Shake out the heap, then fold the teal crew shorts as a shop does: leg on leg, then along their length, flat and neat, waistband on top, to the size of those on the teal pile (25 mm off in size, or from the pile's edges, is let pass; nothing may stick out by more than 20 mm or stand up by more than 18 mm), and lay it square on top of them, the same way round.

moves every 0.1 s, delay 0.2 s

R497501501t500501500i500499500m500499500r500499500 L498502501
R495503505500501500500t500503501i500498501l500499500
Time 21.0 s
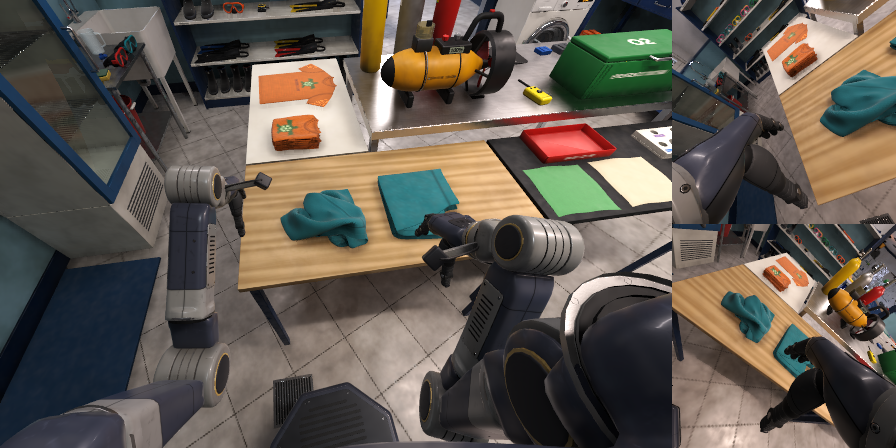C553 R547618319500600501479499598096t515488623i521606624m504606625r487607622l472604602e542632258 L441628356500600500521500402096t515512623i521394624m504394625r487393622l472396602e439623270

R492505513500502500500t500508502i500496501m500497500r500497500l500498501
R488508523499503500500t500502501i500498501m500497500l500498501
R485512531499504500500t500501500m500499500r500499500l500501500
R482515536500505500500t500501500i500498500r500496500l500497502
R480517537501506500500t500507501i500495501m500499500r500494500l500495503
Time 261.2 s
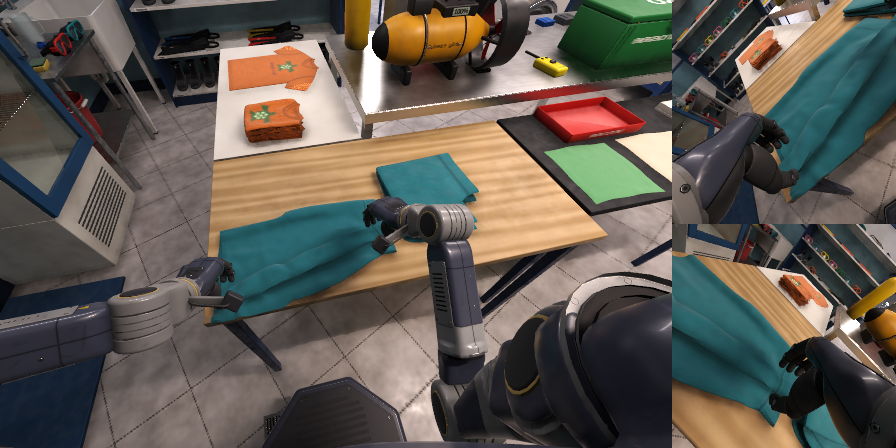C553 R522637348494599510453488588045t515517624i521577625m504577625r487577622l472579610e550631260 L439637312502600503508503400043t515482625i521424625m504424625r487424622l473421609e370560256

R478501510488502494500t500490500i500510500m500510500r500510500l501506499 L507502520490487498500t500510500i500491500m500491500r500491500l500492499e520504536
R484502508488502494500t500498500i500502500m500503500r500502500l500502500 L504502516491487498500t500503500i500498500m500498500r500498500l500499499e518502529
R489504506490502495500t500490500i500510500m500511500r500510500l500509498 L502503510493489499500t500510500i500490500m500490500r500490500l500494498e515504522
R494507504493501496500t500492500i500508500m500508500r500508500l500508498 L500507505494492499500t500509500i500491500m501490500r500491500l500492497e512505516
R497517502t500492500l500507497 L499518502e509509511
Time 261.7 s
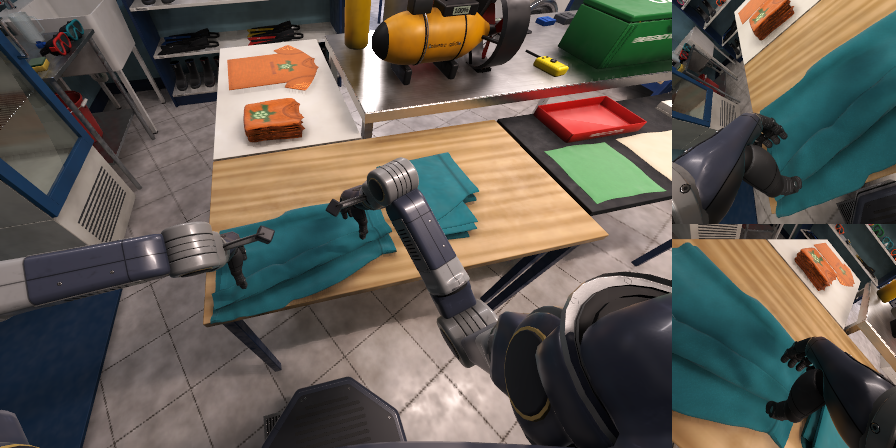C553 R510637353506599487458514590067t515506624i521588626m504588625r487588622l473589609e556624287 L445637323507599485533484407064t515493625i521413626m503414625r487413622l473411609e379563275

R498525501l500503499 L499526502e508514508
R499526500 L499526501500500500500m500499500e507513507
R499521501 L498521501
R499513501 L499513501
hold
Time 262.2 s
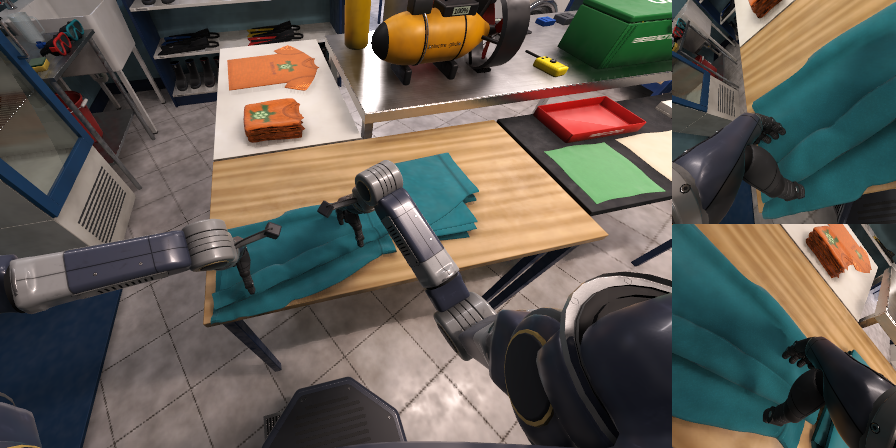C553 R509646354509598481459521589083t515497624i521596626m504595625r487596622l473596606e555624287 L446646324509598480539478411083t515502625i521405626m504404625r487404622l473403606e382568278

hold
hold
hold
L498502501
hold
R499502501
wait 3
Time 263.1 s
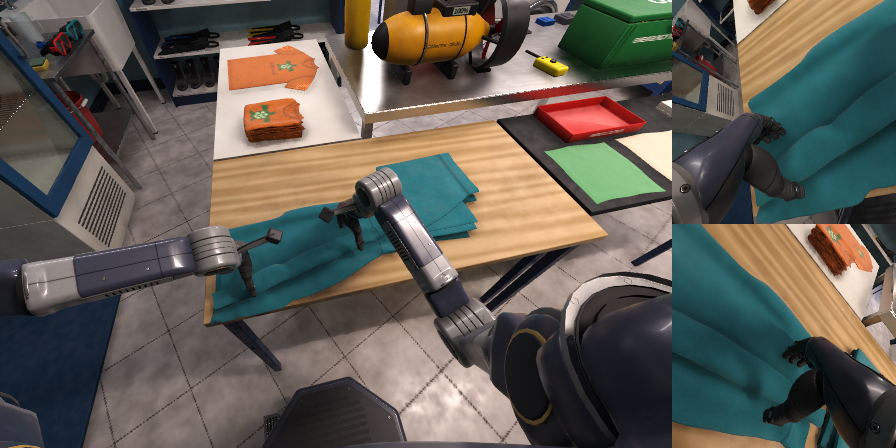C553 R509649354509598481459521589083t515497624i521596626m504596625r487596622l472597606e555625285 L446649324509598480539478411083t515502625i521405626m504404625r487404622l473403606e382570278

hold
hold
R498502501 L499503501
R498503501
hold
R499503501 L499503501
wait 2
L498503501
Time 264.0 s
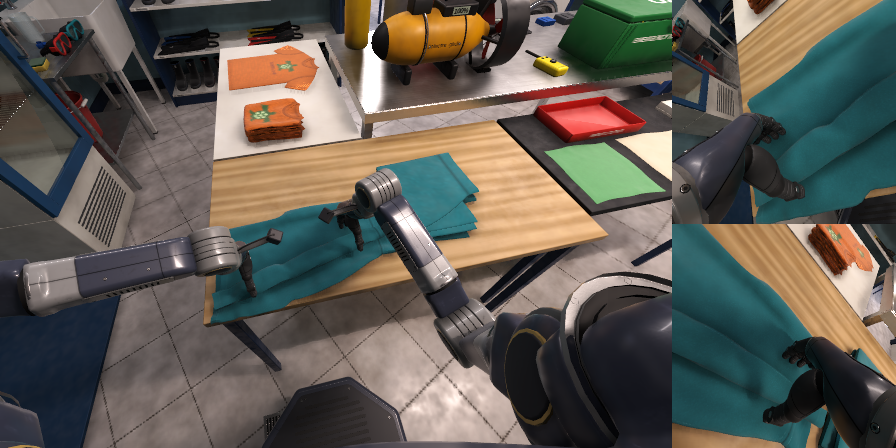C553 R509650354509598481459521589083t515497624i521596626m504595625r487596622l472597606e555625285 L446650324509598480539478411083t515502625i521405626m504404625r487404622l473403606e382571278

hold
hold
L499502500
hold
L499502501
hold
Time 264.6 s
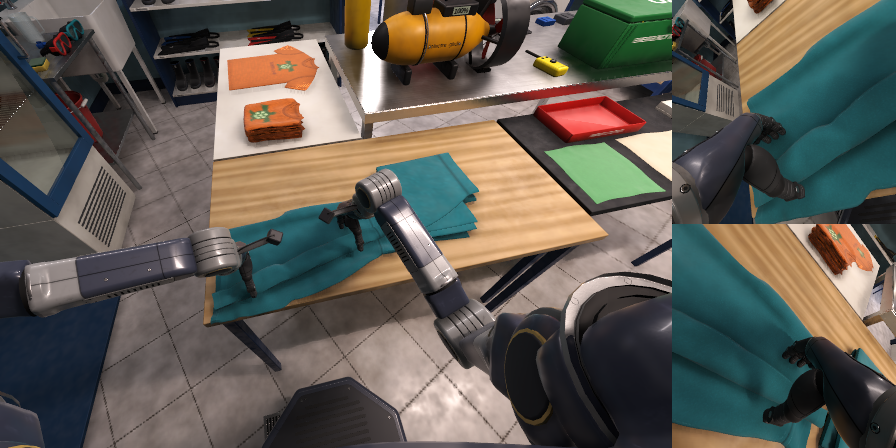C553 R509650354509598481459521589083t515497624i521596626m504596625r487596622l472597606e555625285 L446650324509598480539478411083t515502625i521405626m504404625r487404622l473403606e382571278

R499502500 L499502500
R500502498 L500502498
R501501495 L501501496
R502501493 L502501494
R503502492 L502502493
R504501491 L503502492
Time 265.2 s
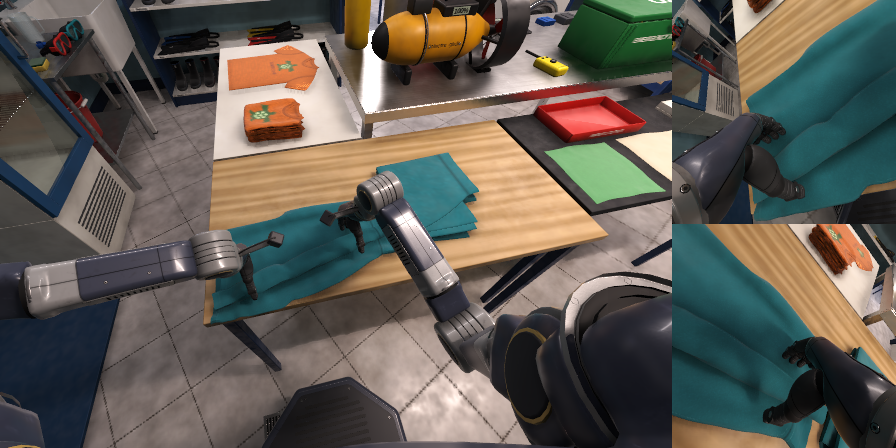C553 R509650353509598481459521589083t515497624i521596626m504596625r487596622l472597606e555626283 L446650323509598480539478411083t515502625i521405626m504404625r487404622l473403606e382571278

R504501490 L503501491
R503501490 L503502492
R503501490 L503502492
R504502490 L503502491e505500507
R504502491 L503501491
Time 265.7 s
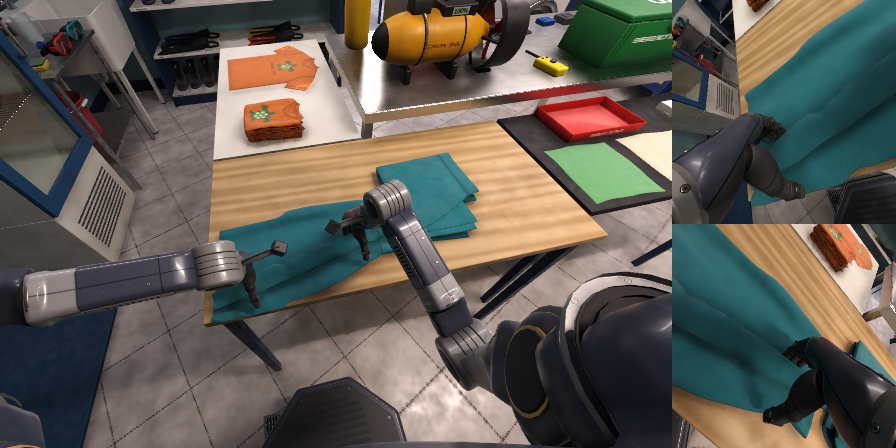C553 R512650346509598481459521589083t515497624i521596626m504596625r487596622l472597606e554628277 L449650318509598480539479411083t515502625i521405626m504404625r487404622l473403606e382573277

R503501491 L503501492
R503501490 L503502492
R504501490 L503502491
R504501491 L503502492
R503501492 L503502493
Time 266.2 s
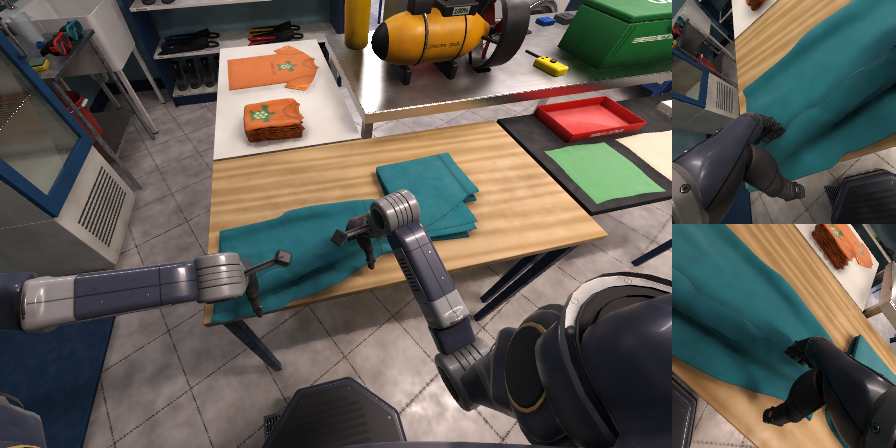C553 R515650341509598481459521589083t515497624i521596626m504596625r487596622l472597606e553630270 L451650313509598480539479411083t515502625i521405626m504404625r487404622l473403606e382573277

R502502493 L502501494
R501502495 L501501495
R500501497 L500502497
hold
R499501501
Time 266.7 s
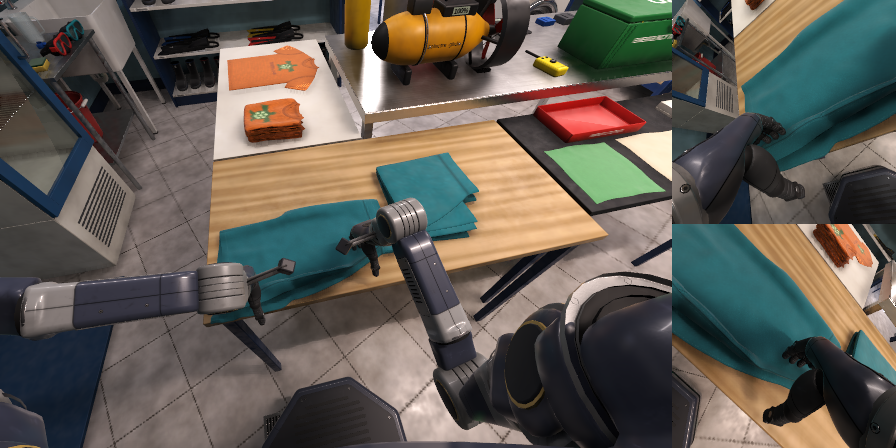C553 R517650336509598481459521589083t515497624i521596626m504596625r487596622l472597606e551631264 L453650309509598480539479410083t515502625i521405626m504404625r487404622l473403606e383574278

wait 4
R499501499 L500502498
R501501496 L502502495
R502502494 L503501492e508503509
R503502492 L503501490e508503509
R504501490 L504502488e509506509
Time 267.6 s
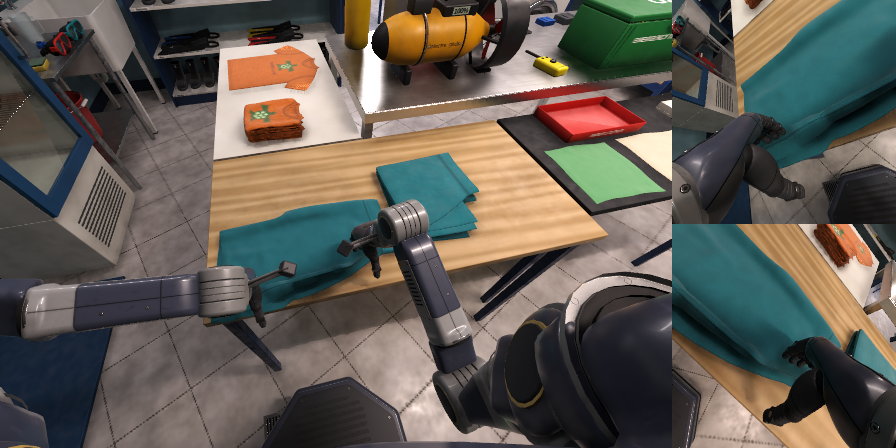C553 R518650335509598481459521589083t515497624i521596626m504596625r487596622l472597606e551631262 L453650308509598480539478411083t515502625i521405626m504404625r487404622l473403606e383575278

R504501489 L505502487e510508509
R504501490 L505502488e510508509
R504501490 L505502488
R504501490 L506502487
R504501490 L505501487
